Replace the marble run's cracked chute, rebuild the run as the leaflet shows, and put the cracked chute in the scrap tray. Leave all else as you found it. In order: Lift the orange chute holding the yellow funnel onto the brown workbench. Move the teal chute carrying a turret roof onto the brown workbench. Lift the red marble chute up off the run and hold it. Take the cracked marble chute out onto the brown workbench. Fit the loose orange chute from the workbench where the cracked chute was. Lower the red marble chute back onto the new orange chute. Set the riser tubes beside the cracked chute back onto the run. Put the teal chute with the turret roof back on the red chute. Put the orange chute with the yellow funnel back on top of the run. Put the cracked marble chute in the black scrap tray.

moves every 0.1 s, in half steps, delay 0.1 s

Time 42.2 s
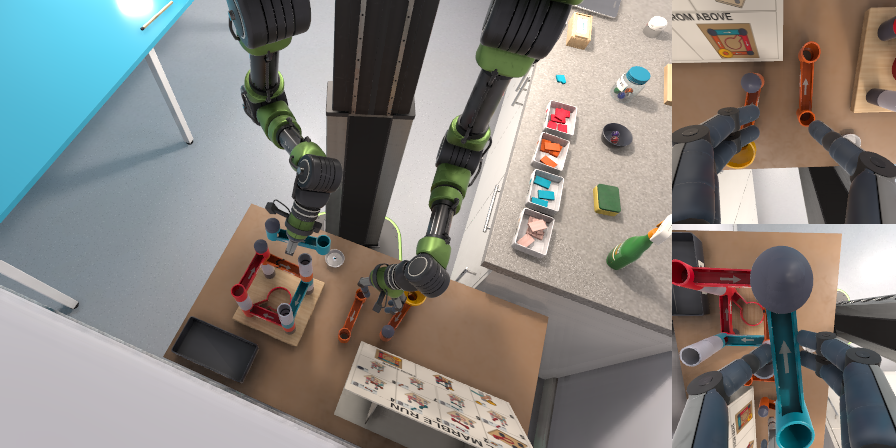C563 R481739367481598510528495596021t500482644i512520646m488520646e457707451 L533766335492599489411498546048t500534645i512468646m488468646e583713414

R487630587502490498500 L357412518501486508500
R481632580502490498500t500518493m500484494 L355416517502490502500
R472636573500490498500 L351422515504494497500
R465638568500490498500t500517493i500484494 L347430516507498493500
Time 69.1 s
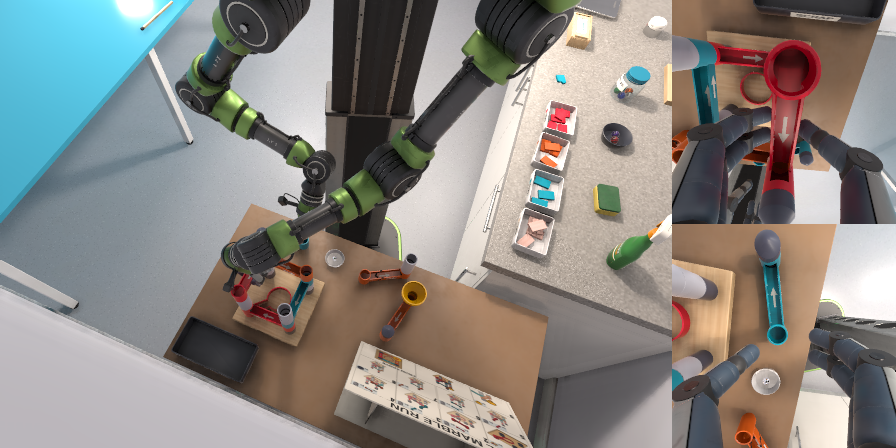C563 R483780395480598508512494599049t500466645i512533647m488532646e425695446 L450765349503600500407502537023t500522645i512481646m488481645e538696388

L503454504498500500500t500505500i500494500m500495500
L502430514498498498500t500514501i500485501m500486501
L505410525497496494500t500514501i500485501m500484501
L522392535495490489500i500488501
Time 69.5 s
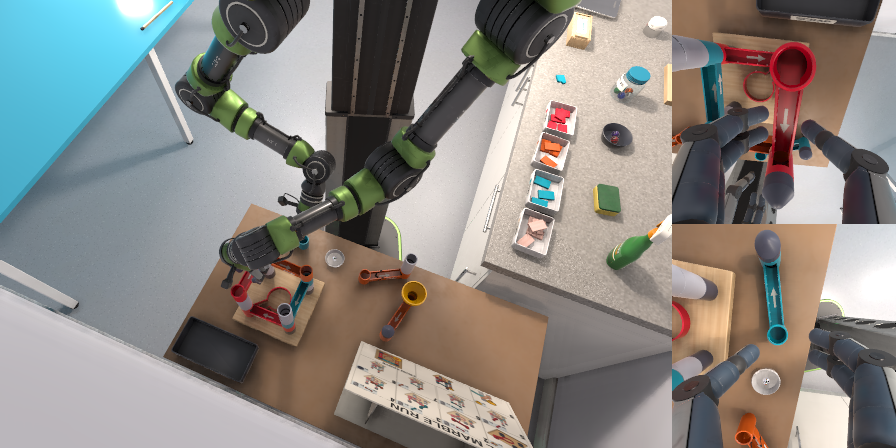C563 R483780395480598508512494599049t500466645i512533647m488532646e424695446 L450758350503600500407503537036t500528645i512474646m488475646e539697389

L545388540492480485500
L586406535488468482500
L623436528484458480500
L651464520482452480500i500499500
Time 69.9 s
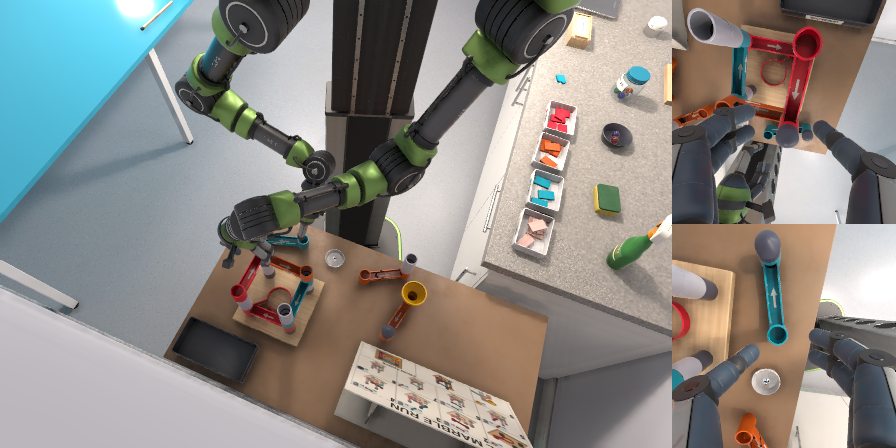C563 R482780395480598508512494599049t500466645i512533647m488532646e425695446 L456741355510599496405511528058t500538646i512463647m488463646e542700394

L660482513481452479500
L663496505480452481500
L662506499482454486500
L662514495485458492500
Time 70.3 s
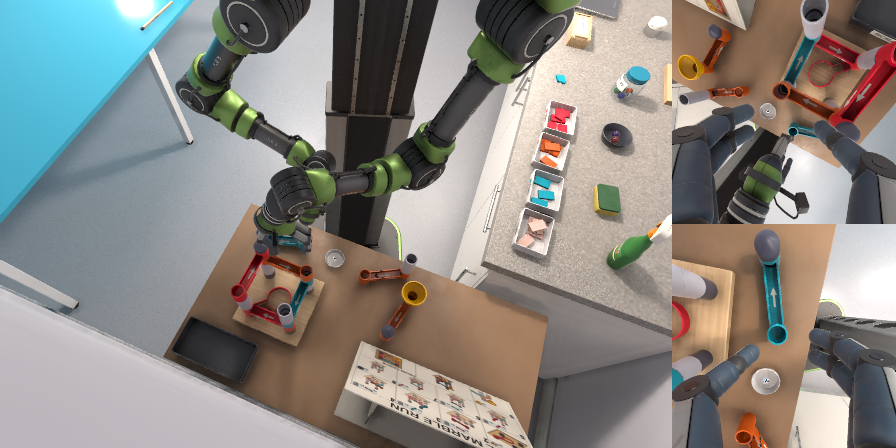C563 R483780395480598508512494599049t500466645i512533647m488532646e425695446 L482736358522597490403522500059t500539646i512462647m488463646e558708402

L662518495488462498500
L662524499491466505500
L663530503495468509500
L660544509498472516500
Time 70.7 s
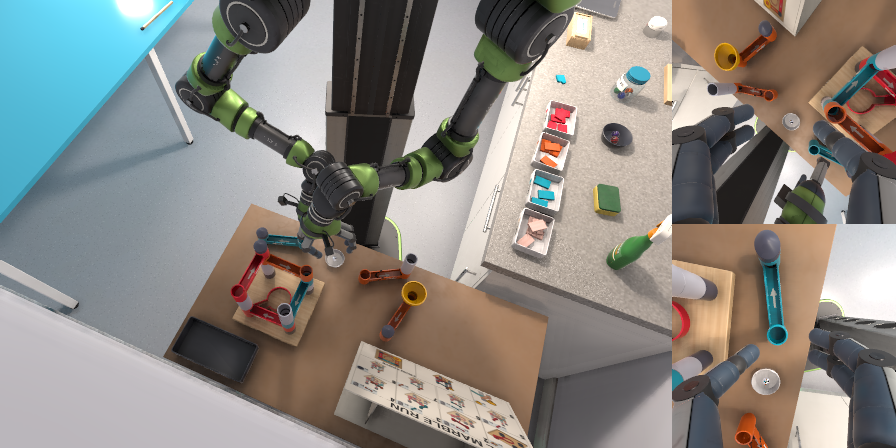C563 R483780395480598508512494599049t500466645i512533647m488532646e425695446 L509739357526596489406523476059t500538646i512462647m488463646e577713412

L655556514501474520500
L647570519505476523500
L636582522507476523500
L623592528507476523500
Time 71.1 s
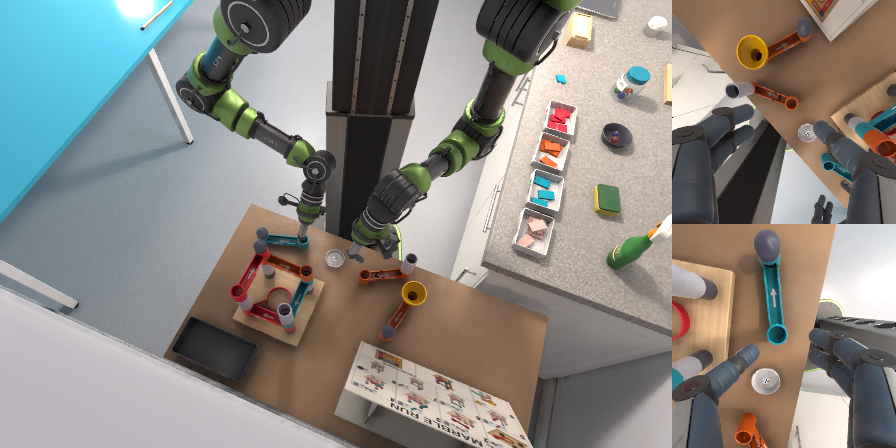C563 R483780395480598508512494599049t500466645i512533647m488532646e425695446 L535748359517598493409513461059t500538646i512462647m488463646e598711432

L610598535505476521500
L594598536504476517500
L580594533503476510500
L563582526501480506500
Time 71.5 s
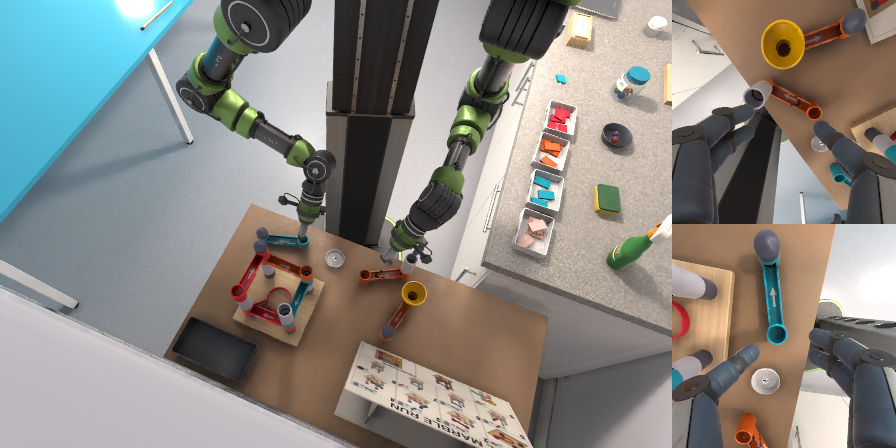C563 R483779396480598508512494599049t500466645i512533647m488532646e424695446 L554763364504600499414503449059t500538646i512462647m488463646e600705454

L546568520501484504500
L527544512500490502500
L513522506
hold
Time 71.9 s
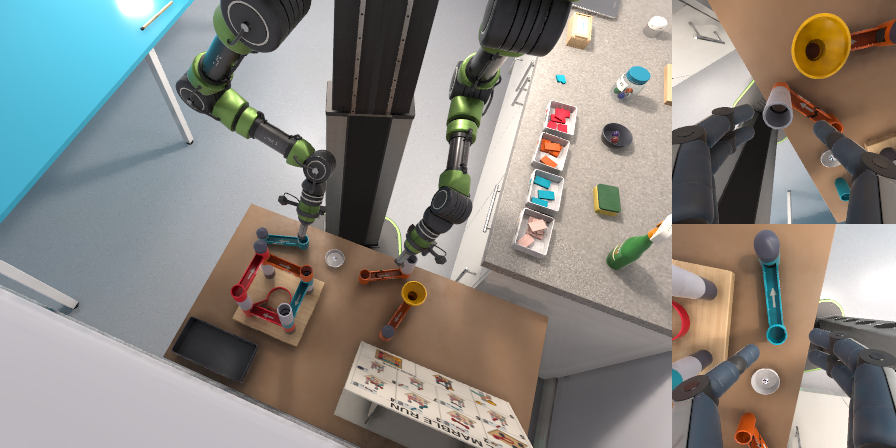C563 R483779396480598508512494599049t500466645i512533647m488532646e424695446 L562776368501600500420501440059t500538646i512462647m488463646e594702461

hold
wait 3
L500500498
hold
hold
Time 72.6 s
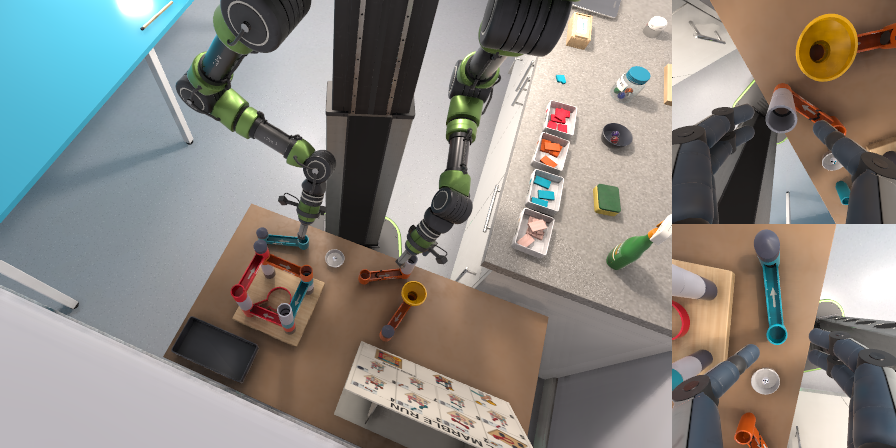C563 R483779396480598508512494599049t500466645i512533647m488532646e424695446 L563776369501600500420501440059t500538646i512462647m488463646e594702462

hold
L498526502502500498500
L496554501
L496578503
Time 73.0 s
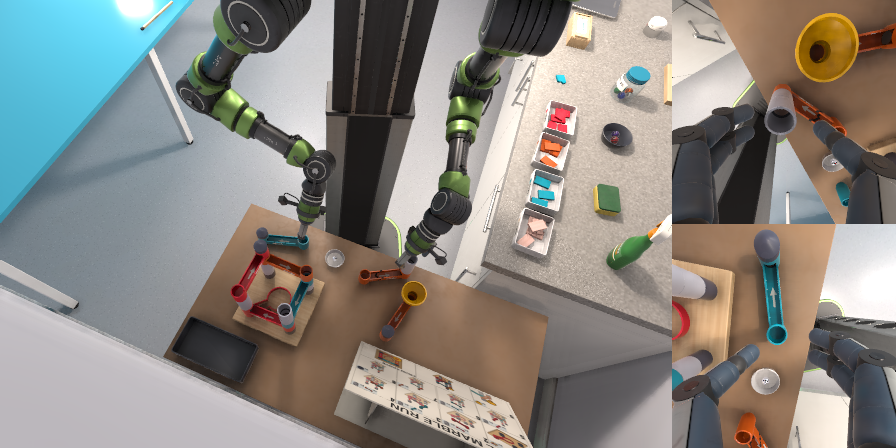C563 R483779396480598508512494599049t500466645i512533647m488532646e424695446 L562779368501600500420501440059t500538646i512462647m488463646e594702461

L500584502
L502576502
L502560500
L500538500
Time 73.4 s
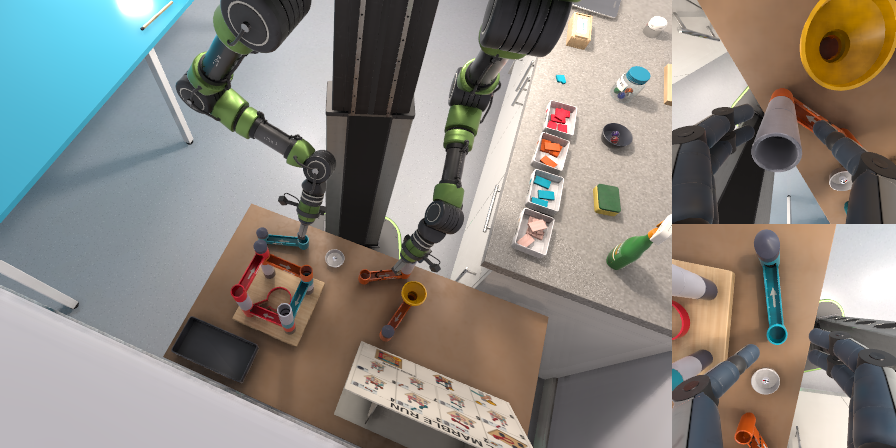C563 R483779395480598508512494599049t500466645i512533647m488532646e424695446 L562792369502600501420502440059t500538646i512462647m488463646e594704457

L500518500
hold
hold
hold
hold
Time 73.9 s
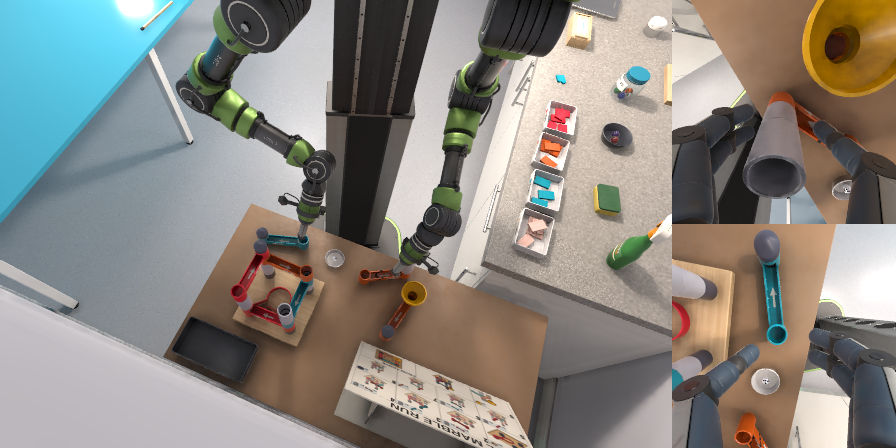C563 R483779396480598508512494599049t500466645i512533647m488532646e424695446 L562795369502600501420502440059t500538646i512462647m488463646e594705456

R486512500500498500500 Lt500496500i500504500m500504500
R469526502 L502502500t500488500i500512500m500512500
R449542501 L502504498t500488500i500512500
R441552502 Lt500487500i500512500m500512500
R437556502 Lt500495499i500504499m500503500
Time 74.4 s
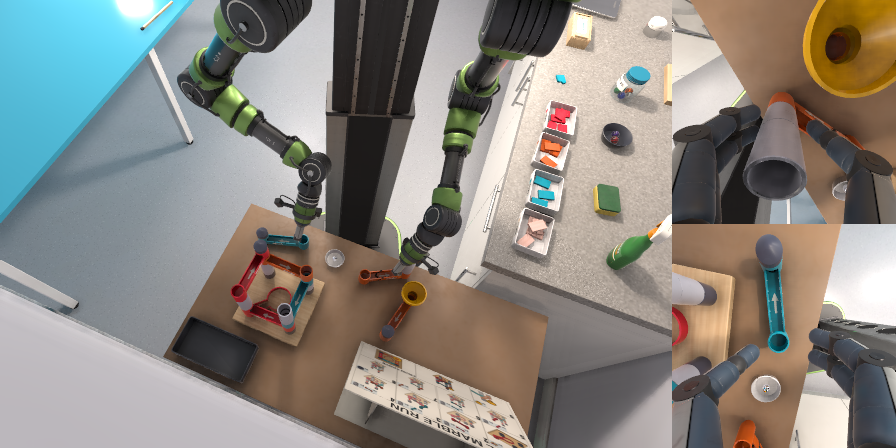C563 R479783395480598508511494599049t500466645i512533647m488532646e426694452 L562796369502600501420502440041t500530646i512471647m488471647e594705456

R439556504 Lt500497500i500503500m500502500
R445548505500498500500 Lt500496498i500503499m500502499
R455540504 L502496500t500487496i500509498m500509498
R469526502 L502486500502500500500t500480492i500516495m500515495
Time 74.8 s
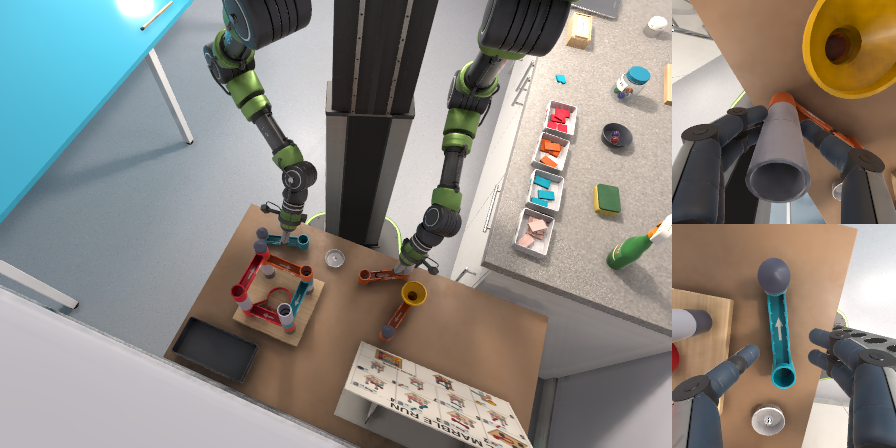C563 R468792396480598508511494599049t500466645i512533647m488532646e441692470 L562796369502600501420502440031t500524646i512476647m488475646e593705455

L500472500t500478491i500518494m500518494
L496452499502506500500t500480492
L490438499500516500500t500482493m500517495
L466430496500524500500m500516495
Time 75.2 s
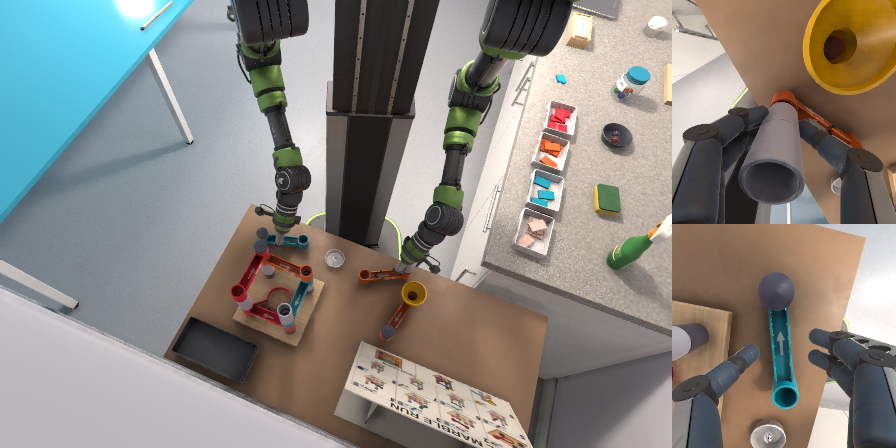C563 R465796396480598508511494599049t500466645i512533647m488532646e456692477 L562792369502600502420502440026t500520644i512477646m488477646e594704457

L439430492500532500500t500483494i500516495
L407430486500538500500
L387430481500542502500
L374430477502544502500
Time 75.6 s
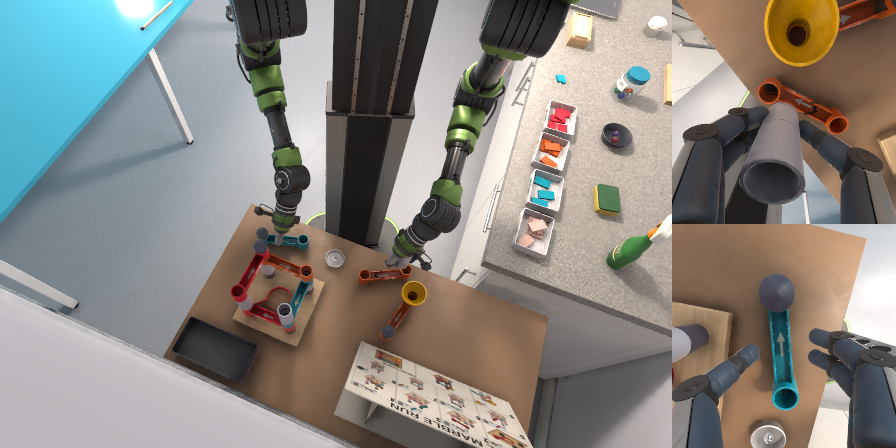C563 R464796396480598508510494599049t500466645i512533647m488532646e456692477 L554780368502600501411502455026t500520644i512477646m488477646e598705454

L368432477502546502500t500484494m500515496
L366434476502548500500
L364436476502548500500
L364436478502548502500i500515495m500514495
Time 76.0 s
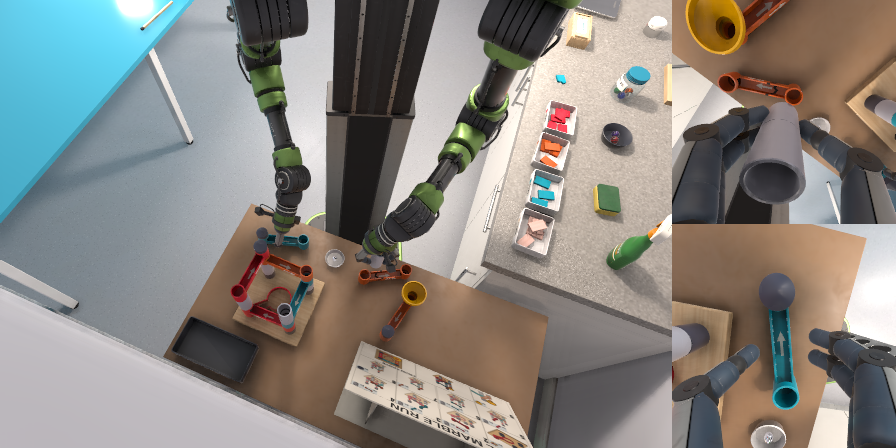C563 R465796396480598508511494599049t500466645i512533647m488532646e456692477 L533769364502600500402502480026t500521644i512477646m488477646e599710437

L362436478502548502500t500485495m500514496
L364438478502546502500
L366442478502546502500
L374450477502542502500
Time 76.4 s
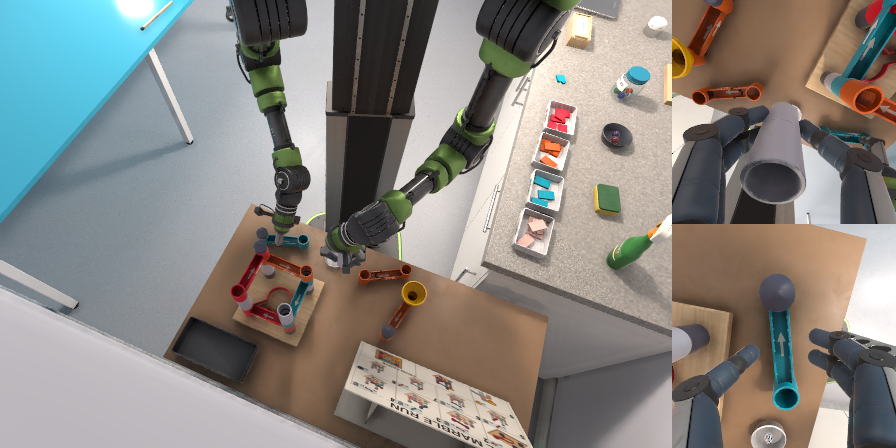C563 R464796396480598508511494599049t500466645i512533647m488532646e456692477 L509758360502600500400502507027t500521644i512477646m488477646e586714419

L386464479500540500500
L413494485500534500500
L445526491500528502500t500485495i500514496m500513496
L474544495502518502500
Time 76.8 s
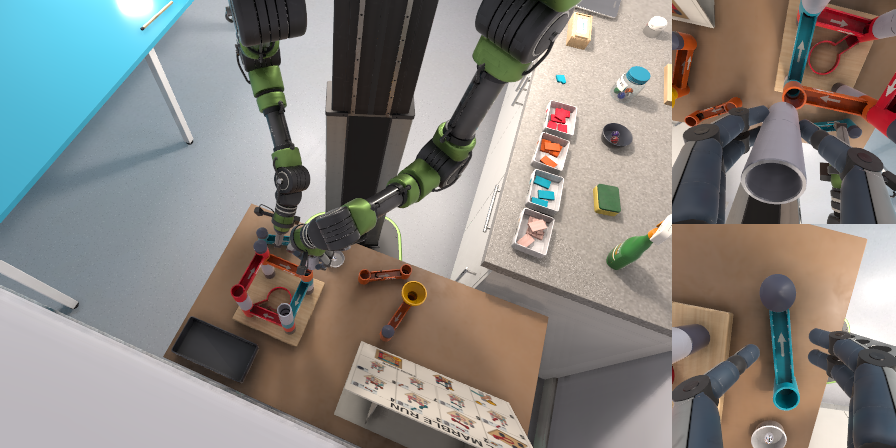C563 R464796396480598508511494599049t500466645i512533647m488532646e456692477 L489752356502600500405502531027t500521644i512477646m488477646e570712405

L494544497500510502500t500486495m500512496
R504498501 L502530498i500513496
hold
hold
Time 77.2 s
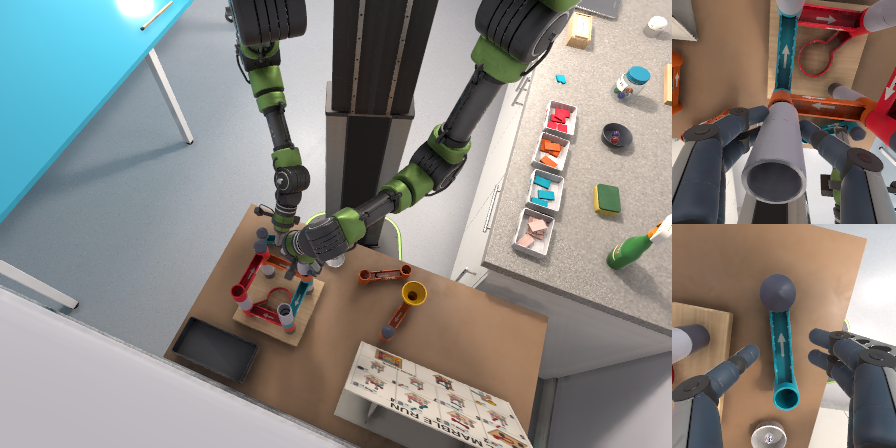C563 R464796396480598508511494599049t500466645i512533647m488532646e456692477 L486759355502600500408502538027t500521645i512477646m488477646e568711403

hold
hold
hold
L504498503
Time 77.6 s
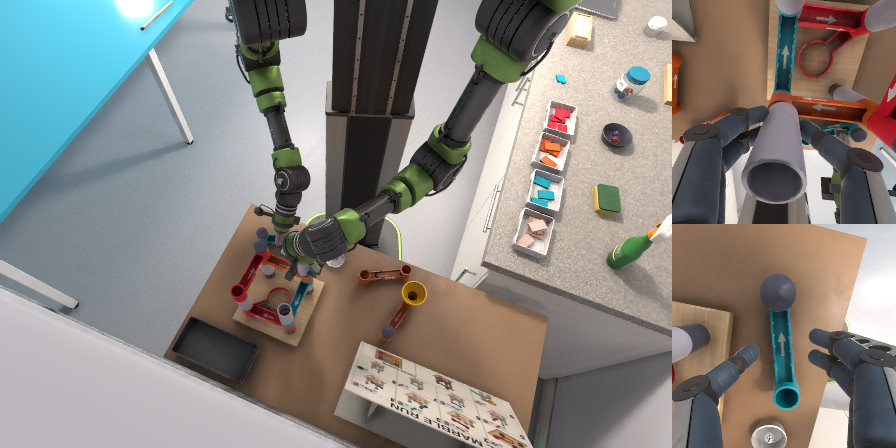C563 R464796396480598508511494599049t500466645i512533647m488532646e456692477 L486760355502600500408502539027t500521645i512477646m488477646e568711403

hold
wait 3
L504502503498500498500
L507504505
L507506505496500497500
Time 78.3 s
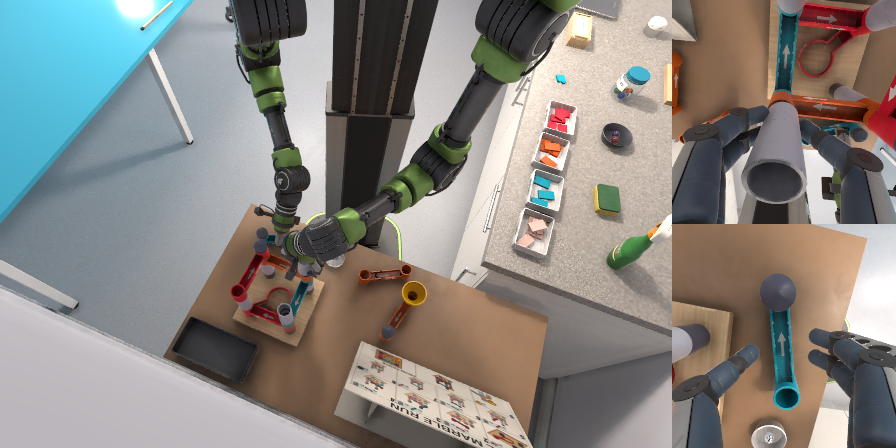C563 R464796396480598508511494599049t500466645i512533647m488532646e456692477 L486760355502600499408502538027t500521645i512477646m488477646e568711403

hold
L504504501
L502506500
L502508500
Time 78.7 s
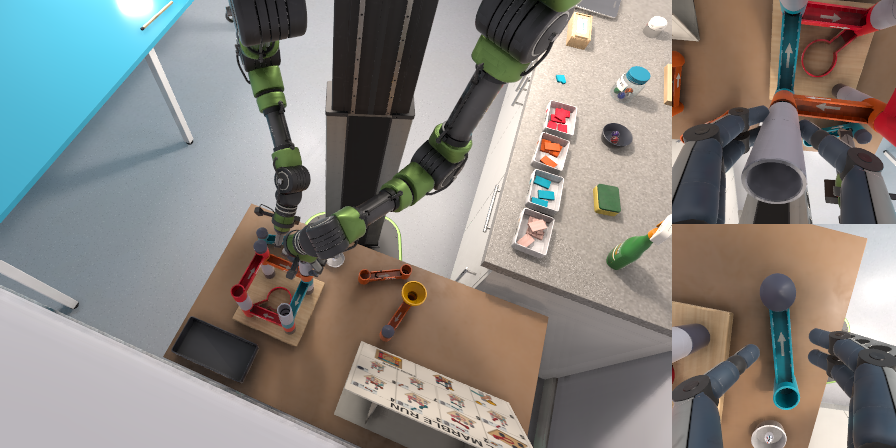C563 R464796396480598508511494599049t500466645i512533647m488532646e456692477 L487761355503600498408504538027t500521645i512477646m488477646e568711404

L502508500
L502508500
L502508500
L502508500
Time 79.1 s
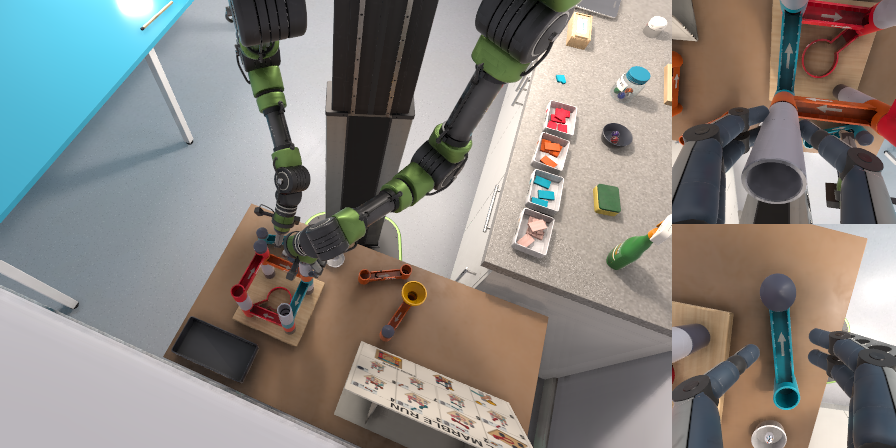C563 R464796396480598508511494599049t500466645i512533647m488532646e456692477 L487763355503600498408504538027t500521645i512477646m488477646e568711404

L502506500
L502504500
hold
L502498500i500514495m500513496
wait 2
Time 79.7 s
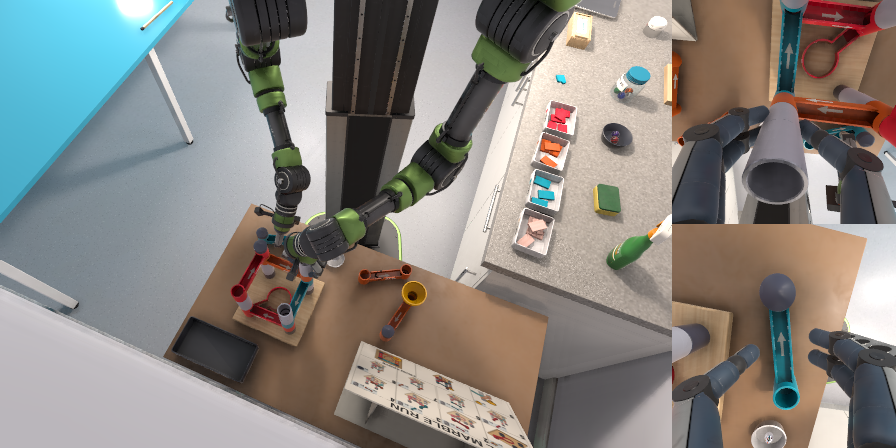C563 R464796396480598508511494599049t500466645i512533647m488532646e456692477 L487763355503600498408504538027t500521645i512477646m488477646e568711404

L502500502
hold
hold
R502516500
R500536498498502500500
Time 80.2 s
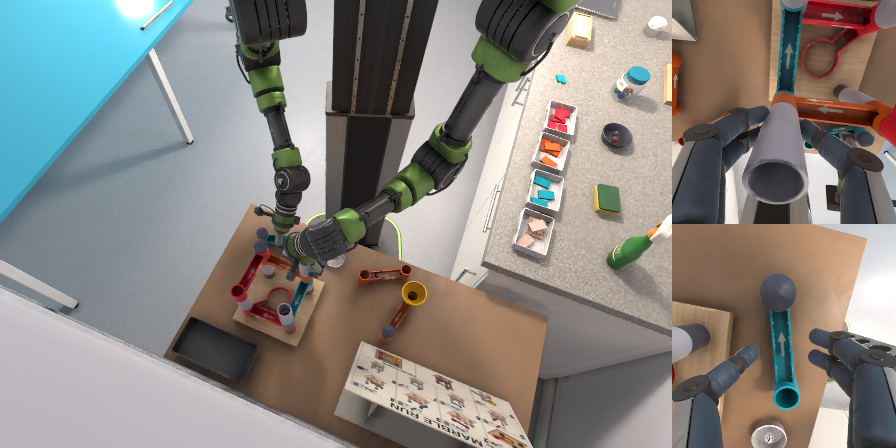C563 R464796396480598508511494599049t500466645i512533647m488532646e456692477 L487763355503600498408504538027t500521645i512478646m488477646e568711404

R500550498
R500552498
R502546500
R502538500
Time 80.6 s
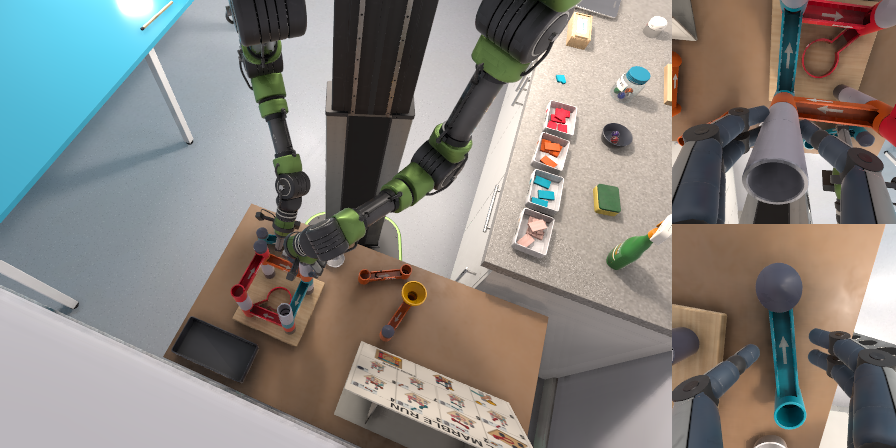C563 R464804395480598508511495599049t500466645i512533647m488532646e458695474 L487763355503600498408504538027t500521645i512478646m488477646e568711404

R502524502
hold
hold
hold
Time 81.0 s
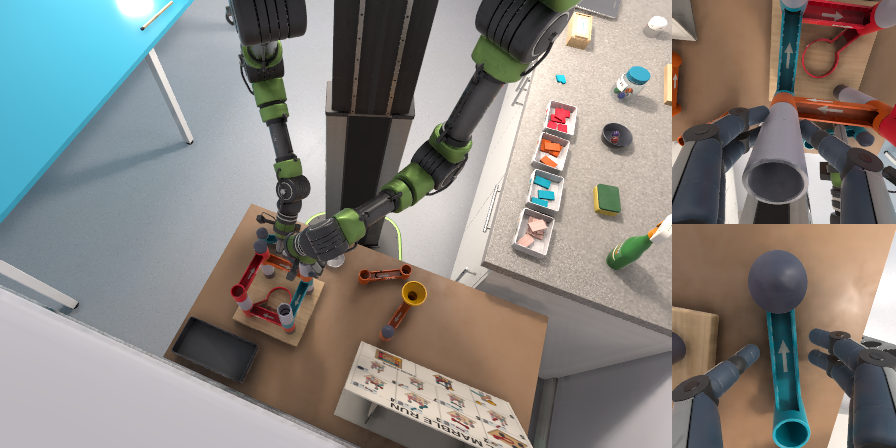C563 R464808396480598508511495599049t500466645i512533647m488532646e458697472 L487763355503600498408504538027t500521645i512478646m488477646e568711404

Rt500504500i500495499m500496500 L502498500t500488497i500511497m500510497
R500500498500502502500t500512501i500488500m500489501 L502496500t500496499i500504499m500504499
Rt500512500i500488500m500489500 L502494500t500501500i500499500m500499500
Rt500505500i500496500m500497500 L502490500t500502500i500498500m500498500
Rt500509497i500493498m500493498 L502472502t500503500i500497500m500497500
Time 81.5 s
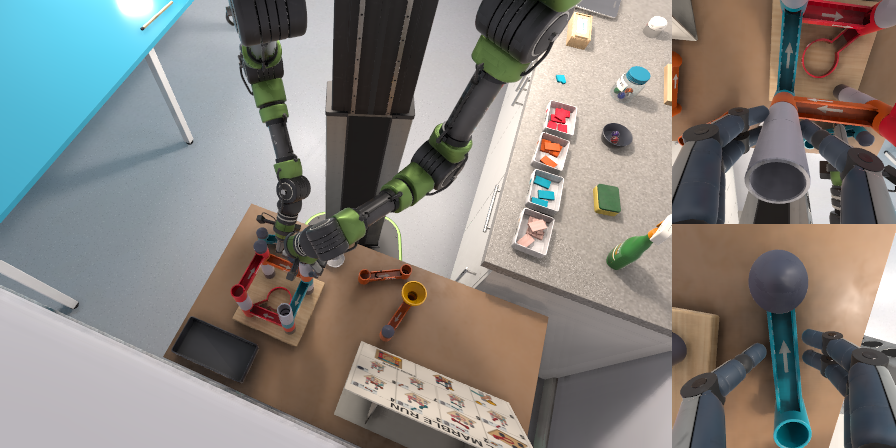C563 R464808395480598507512495599031t500475646i512524647m488524647e458697471 L487763355503600498408504538029t500523645i512477646m488477646e568711404

Rt500504500i500496500m500497500 L502450502500500498500t500503500i500496500m500496500
Rt500508498i500494499m500494499 L502424500t500513500i500488500m500488500
R502494500t500517493i500487496m500487496 L502402502499498494500t500514500i500487500m500487500
R504482501t500525487i500480492m500480492 L510382515497498490500t500512500
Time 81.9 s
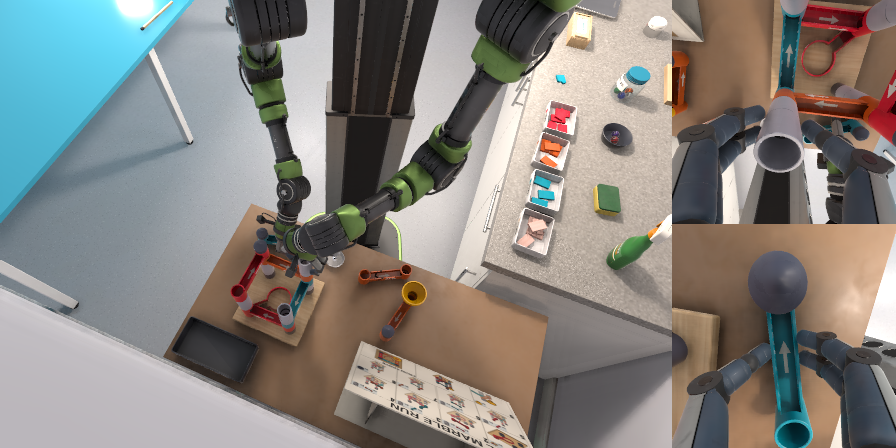C563 R464808395480598508512495599023t500480645i512521647m488521646e457697471 L487756355504600498408504538040t500528645i512471646m488471646e568711403

R508468501t500520490i500482493m500483493 L524372529494498485500
R518448504t500519492 L560404522494500481500
R527430508t500517493m500483494 L595454500493500479500
R539406507 L619514469495502477500
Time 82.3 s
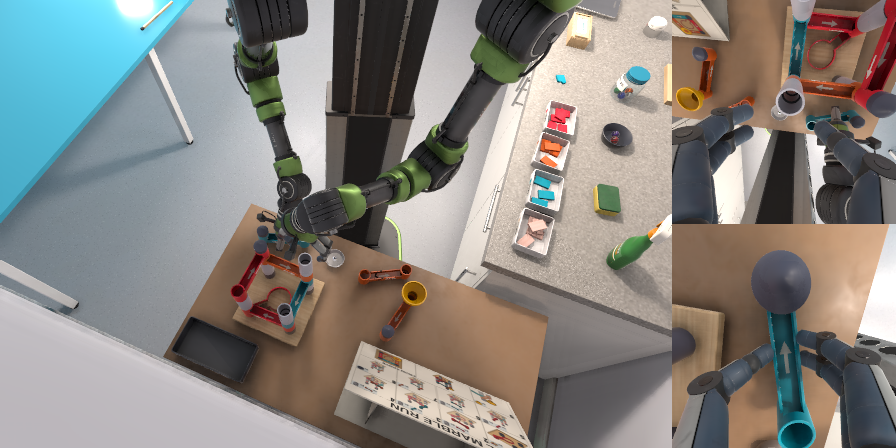C563 R465804395480598508512495599020t500483643i512520646m488520646e453695471 L491737358510599495408511538061t500540645i512462646m488462646e565710403

R550388506500504500500i500483494 L624556448496504481500
R556370503502506500500 L621580435500506486500
R559360500502510500500 L617590435501508492500
R555354483502510502500 L615598438502512498500
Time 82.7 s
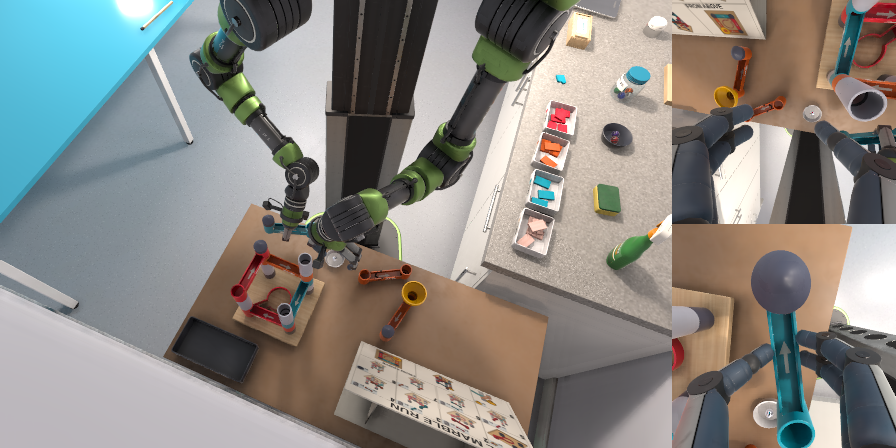C563 R472786396480598507514495599021t500482644i512520646m488520646e429691461 L510742351521598493410522539061t500540645i512461646m488461646e573712406

R547356466502512502500 L612604442503514506500
R534360438502512502500 L607614449504518513500
R521366416500512500500 L605620453506518517500
R506376394500512500500 L600626461506520517500
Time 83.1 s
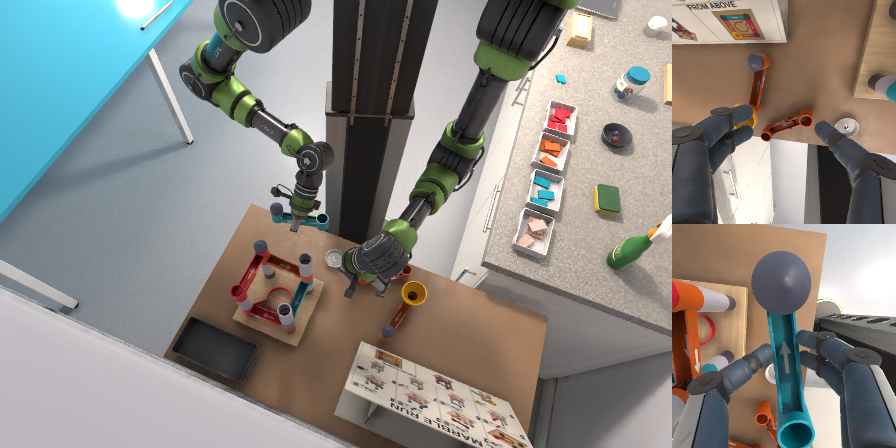C563 R480762391480598509520495598021t500482644i512520646m488520646e428693456 L529760341518598494413519546061t500540645i512461646m488461646e579713409

R493388380500510500500 L594628462506518517500
R485400369500510502500 L583622470504518515500
R476410362500510502500 L572614477503514510500
R468422359500512502500 L556596485501512506500
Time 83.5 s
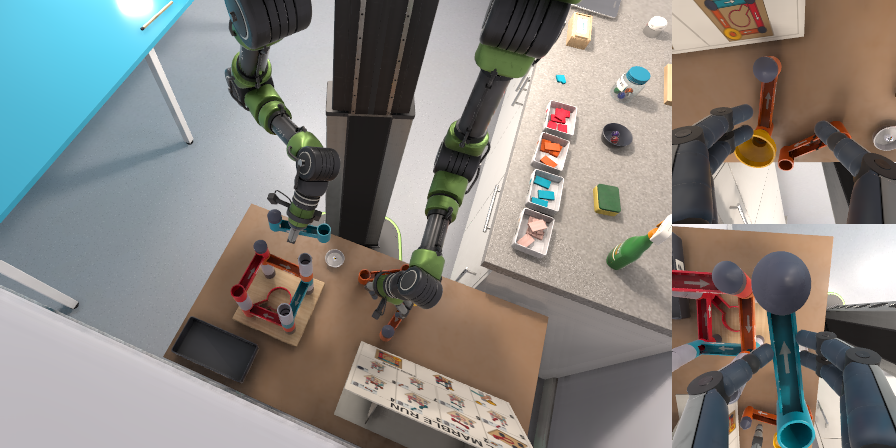C563 R481743373482598511526494596021t500482644i512520646m488520646e453704456 L545781335508600496417508556061t500540645i512461646m488461646e582713408

R460436360500512502500 L543576492
R447466366498510502500 L527546495500504502500
R435498377498510502500t500517494 L512522502500502500500
R426540404498510502500
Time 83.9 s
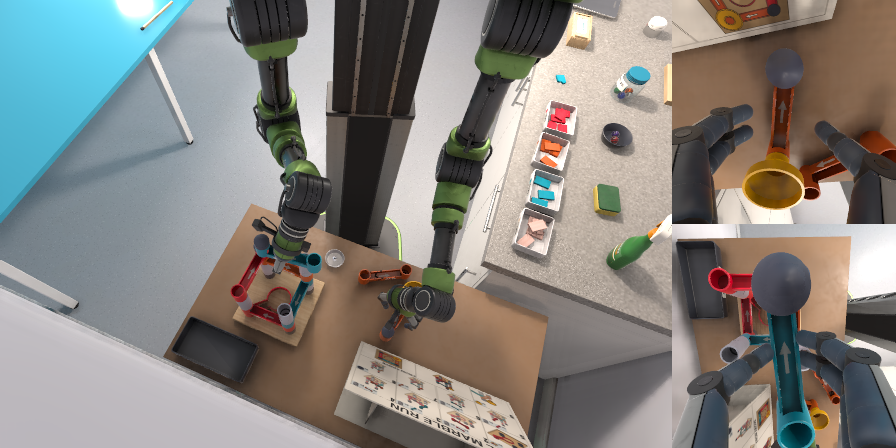C563 R475732348482598513533494594021t500482644i512520646m488520646e471712434 L553795332504600497420505560061t500540645i512461646m488461646e582713404

R426570434498510502500
R434582461
R447578477498504500500t500516494i500485495m500486495
R464564485i500486495
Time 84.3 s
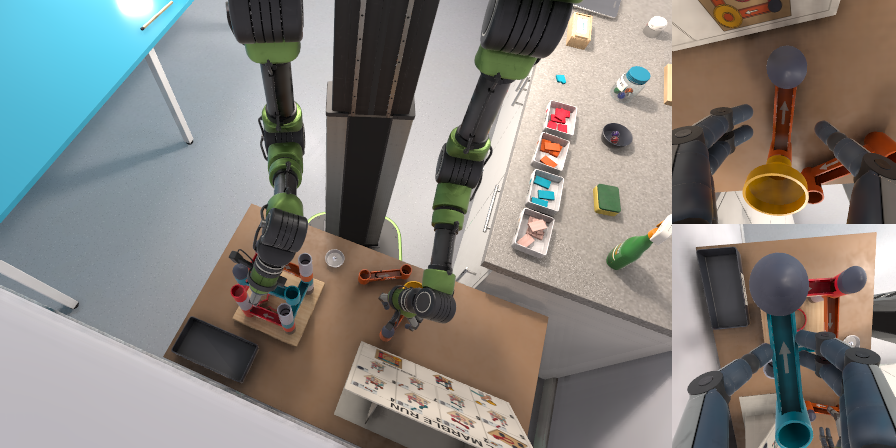C563 R463741334482597514538494592021t500481644i512519646m488519646e474713424 L553796332504600497421505561061t500540645i512461646m488461646e582713404

R479552491t500515494m500487495
R490532497t500515495m500487496 L502498500
Ri500487495
Rt500514495
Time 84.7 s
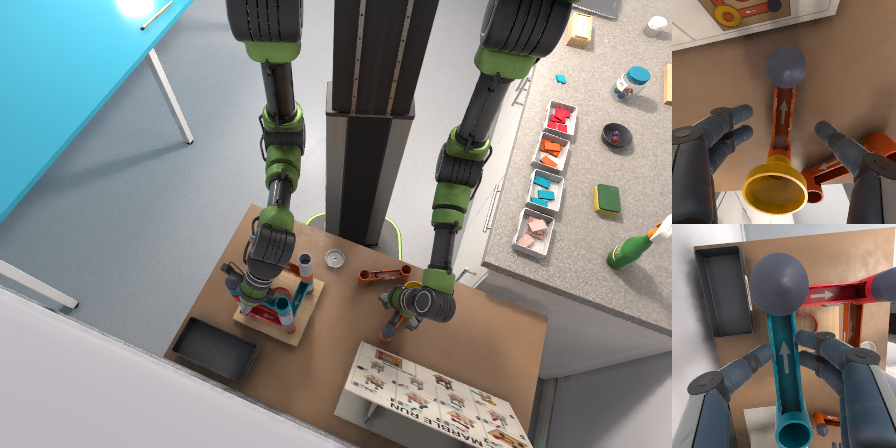C563 R458750332483598513539494592021t500481644i512519646m488519646e474713425 L553796332504600497421505561061t500540645i512461646m488461646e582713404

hold
Rm500488496
hold
hold
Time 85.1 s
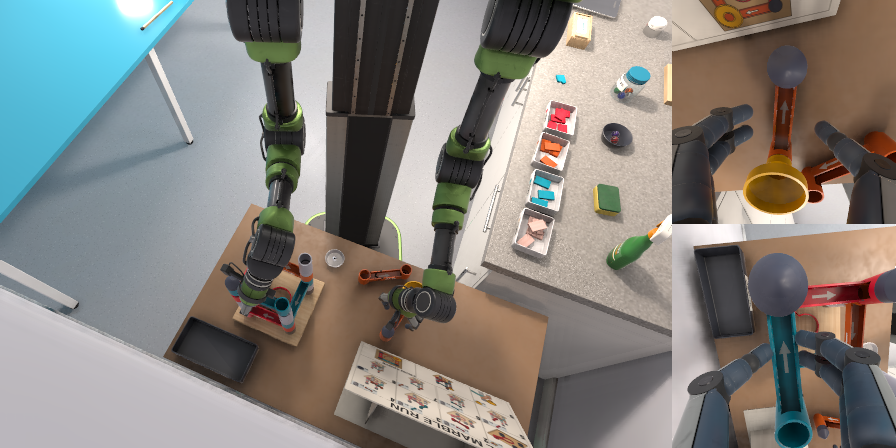C563 R457751332483598513539495592021t500481645i512519646m488519646e474713425 L553796332504600497421505561061t500540645i512461646m488461646e582713404

hold
Rt500513495i500488496 L498500502
Rm500489496
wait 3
R500500502
R500502502498502498500
R500504502
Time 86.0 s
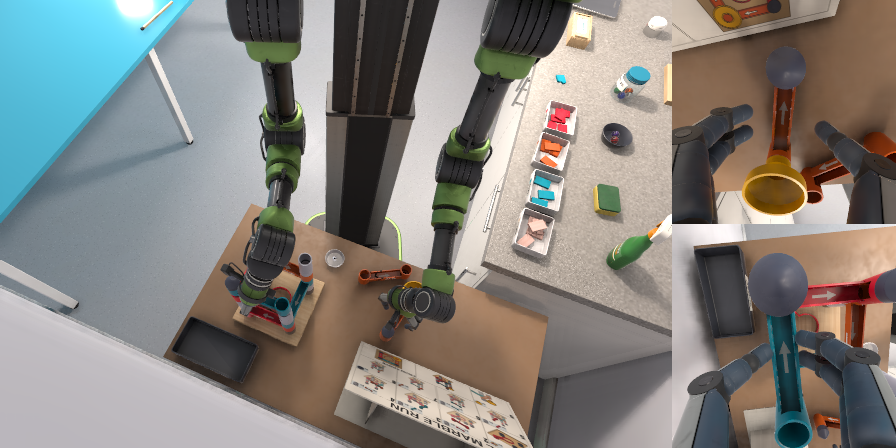C563 R457751332483598513539495592021t500481645i512519646m488519646e474713425 L553796332504600497421505561061t500540645i512461646m488461646e582713404

R500504502
R500504502
R500504502
R500506502
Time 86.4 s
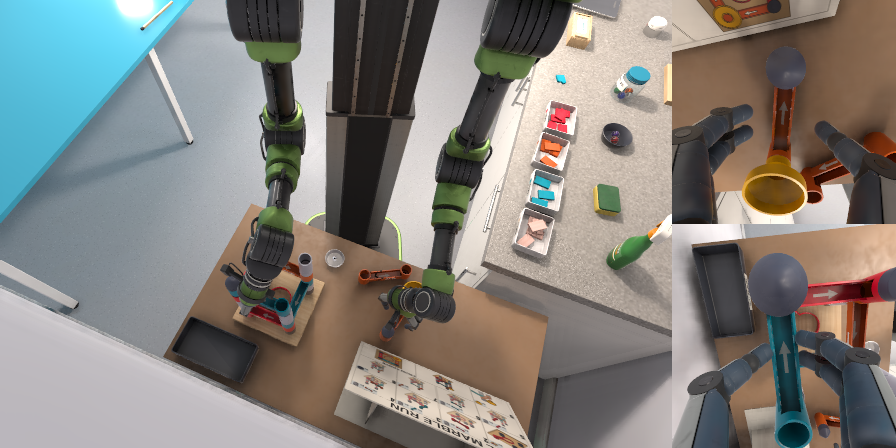C563 R457752332484598512539495592021t500481645i512519646m488519646e474713426 L553796332504600497421505561061t500540645i512461646m488461646e582713404

R500506502
R500508502
R500508502
R500508502
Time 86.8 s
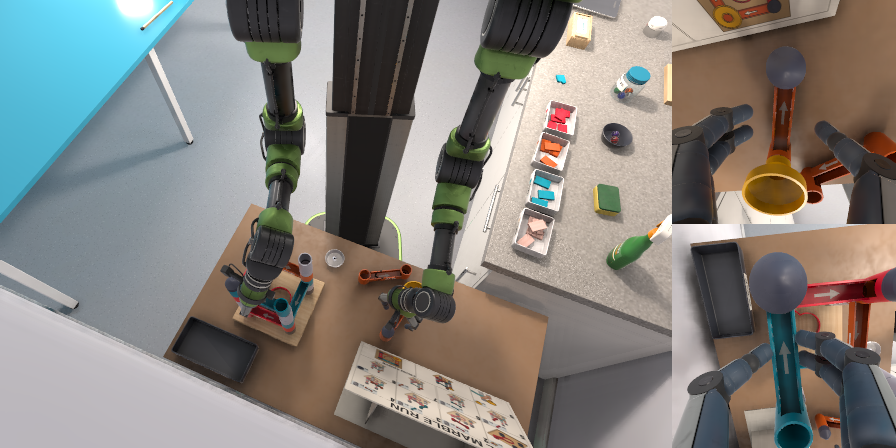C563 R457753331484598512539495592021t500481645i512519646m488519646e474713426 L553796332504600497421505561061t500540645i512461646m488461646e582713404

R500498502
R502498502
hold
hold
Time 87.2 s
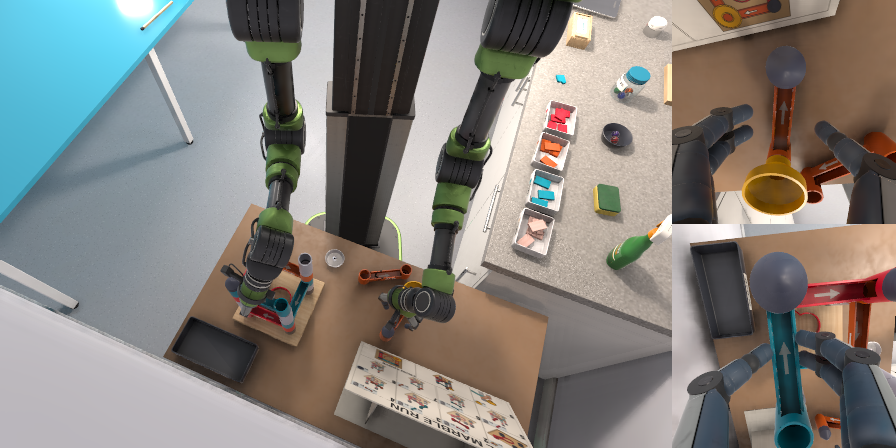C563 R457753332484598512539495592021t500481644i512520646m488519646e474713426 L553796332504600497421505561061t500540645i512461646m488461646e582713404

hold
hold
R500498502t500515495i500487495m500487496
R500490502i500486495
R502484502
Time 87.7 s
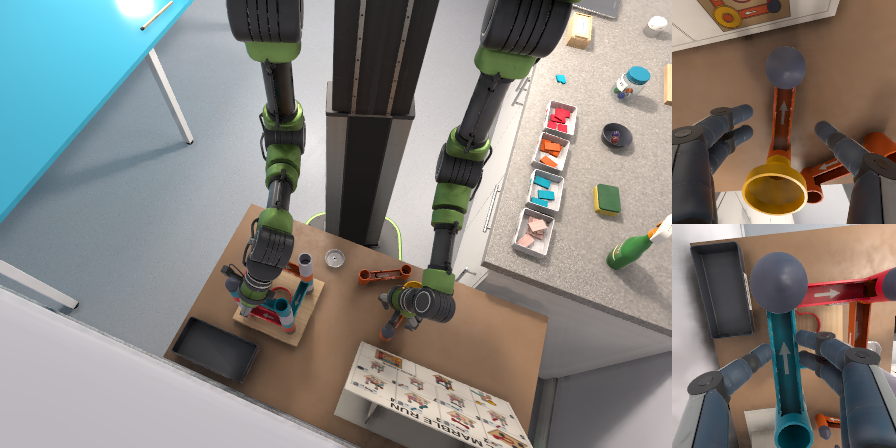C563 R457753331484598512539495592021t500481645i512519646m488519646e474713426 L553796332504600497421505561061t500540645i512461646m488461646e582713404

R502486502501500504500
R502494502503500506500
R502496502505500507500
R502494502505498507500t500514495i500487496m500488496
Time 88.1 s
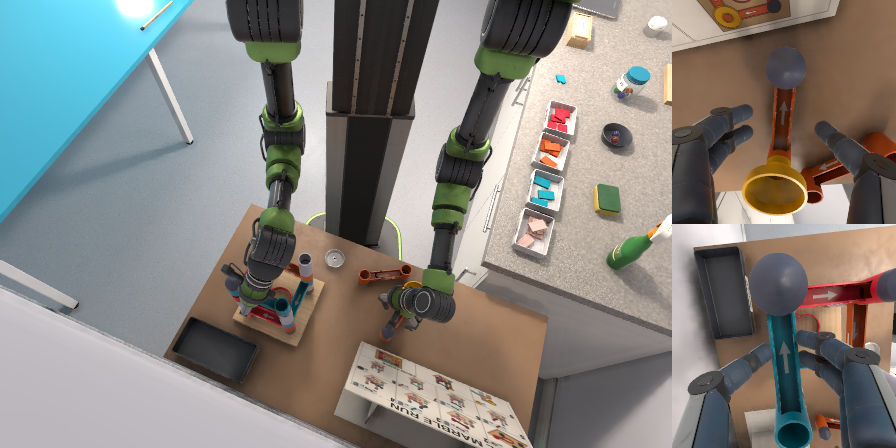C563 R457751332482597513539495592021t500481645i512519646m488519646e474713425 L553796332504600497421505561061t500540645i512461646m488461646e582713404

R502492502
hold
Rt500513495i500488495m500489496
Ri500488496
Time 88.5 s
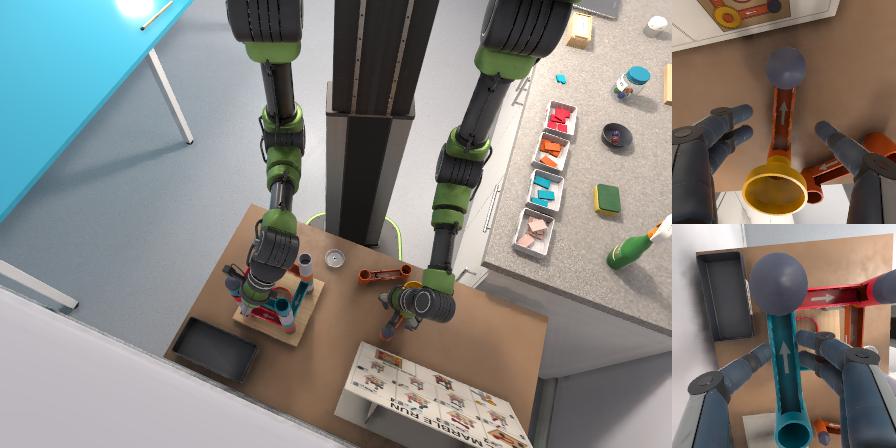C563 R457751332479597515539494592021t500481645i512519646m488519646e474713424 L553796332504600497421505561061t500540645i512461646m488461646e582713404

hold
hold
hold
R499500504497502496500
R497502504
